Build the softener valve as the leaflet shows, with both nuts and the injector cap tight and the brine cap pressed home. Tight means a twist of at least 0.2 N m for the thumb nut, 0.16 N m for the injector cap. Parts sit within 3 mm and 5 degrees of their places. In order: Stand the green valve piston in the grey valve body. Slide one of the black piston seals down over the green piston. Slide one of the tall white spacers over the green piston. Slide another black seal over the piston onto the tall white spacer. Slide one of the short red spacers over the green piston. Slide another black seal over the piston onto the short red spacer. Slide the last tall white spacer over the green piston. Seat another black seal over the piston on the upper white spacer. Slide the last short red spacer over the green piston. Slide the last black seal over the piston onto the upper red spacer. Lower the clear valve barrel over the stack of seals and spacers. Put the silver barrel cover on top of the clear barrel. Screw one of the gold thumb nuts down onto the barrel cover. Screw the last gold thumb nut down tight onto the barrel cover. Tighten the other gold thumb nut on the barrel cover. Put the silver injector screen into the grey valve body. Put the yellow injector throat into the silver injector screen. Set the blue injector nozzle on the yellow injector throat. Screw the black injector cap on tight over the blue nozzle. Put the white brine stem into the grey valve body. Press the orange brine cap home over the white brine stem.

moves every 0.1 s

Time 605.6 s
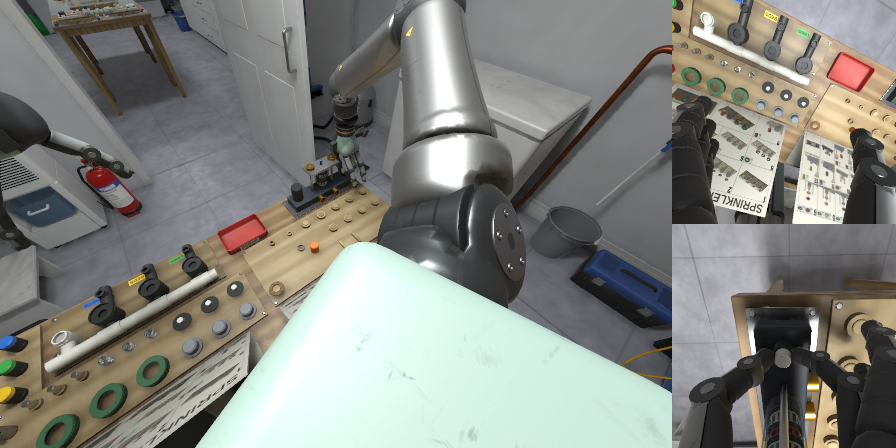C552 R505643426500600499566500425018t500480644i523579645m500516646r477579645e532524368 L401565316500600500554500584126t500576645i523426647m500426647r477426647e424498243

Rt500490500i500514492m500512500r500514492
Rt500494500i500514492r500514492
Ri500512492m500504500r500512492
Ri500510492r500510492
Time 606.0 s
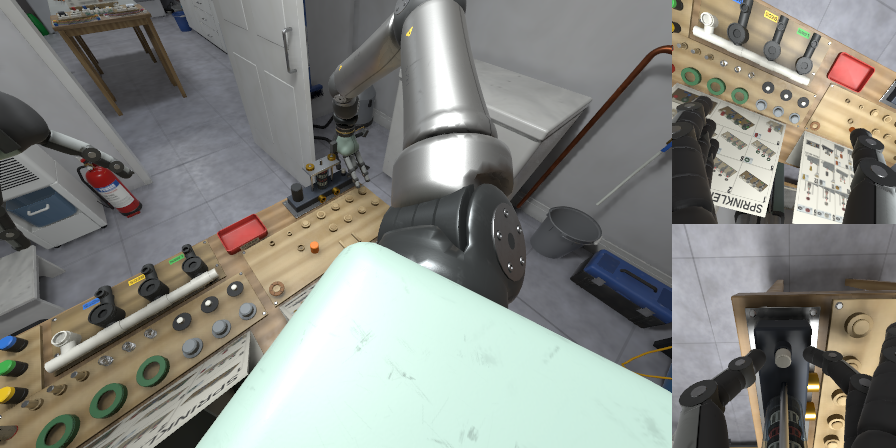C552 R505643426500600500566500425035t500473644i523597634m500526646r477597635e532524368 L401565316500600500554500584126t500576645i523426647m500426647r477426647e424498243

R501494498i500506495r500506495
R501485499
R503478495i500504496r500504496
R507475486500502500500
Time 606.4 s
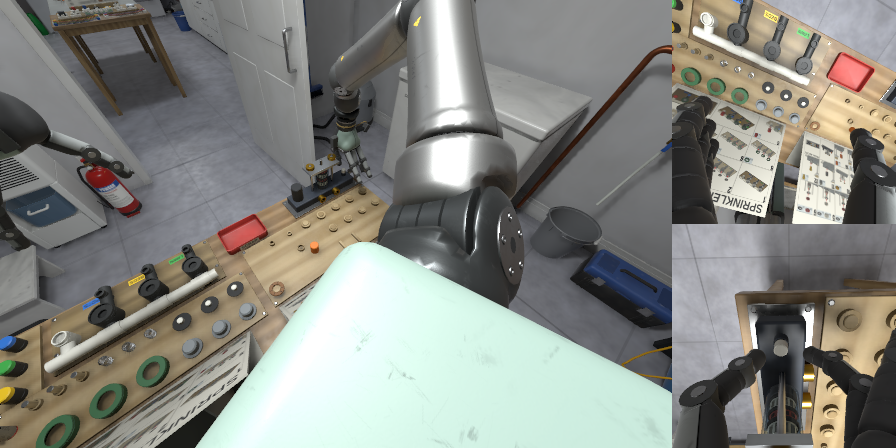C552 R506636425500600500566500425035t500473644i523599632m500526646r477599633e534520366 L401565316500600500554500584126t500576645i523426647m500426647r477426647e424498243

R514479477500503500500i500504496r500504496
R518487471500504500500i500502498r500502498
R520494468500504500500
R520496467500504499500
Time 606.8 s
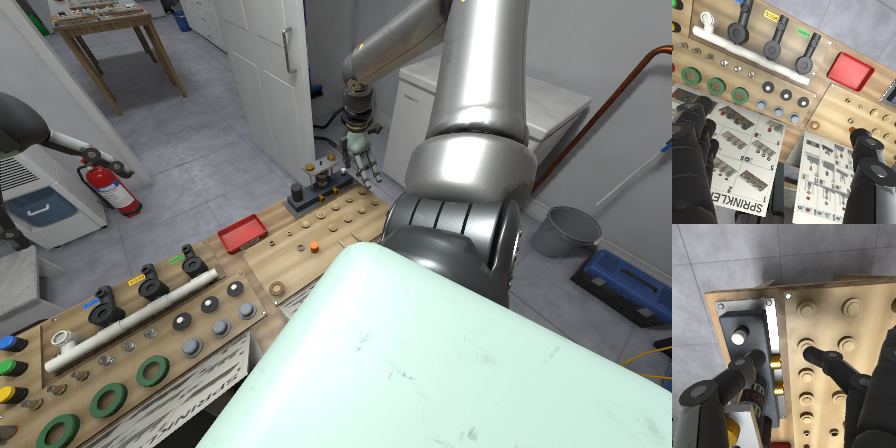C552 R513632413499600500561501421035t500473644i523597634m500526646r477597634e547513361 L401565316500600500554500584126t500576645i523426647m500426647r477426647e424498243

R516497467500505499500i500502498r500502498
R510497466500508500500
R499497466499511500500
R488498467499513500500
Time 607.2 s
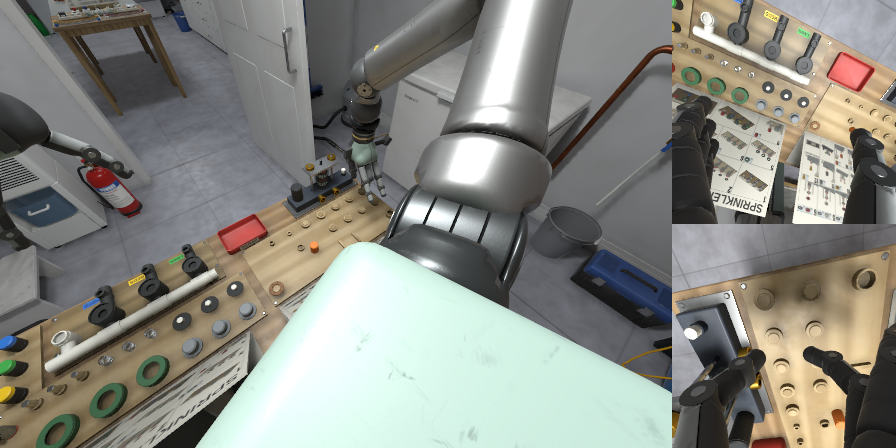C552 R515631399500600500550500413035t500473644i523596635m500526646r477595635e556510356 L401565316500600500554500584126t500576645i523426647m500426647r477426647e424498243

R481499469500515500500
R479500469500516500500
R479500469499516500500
R479501469499515500500
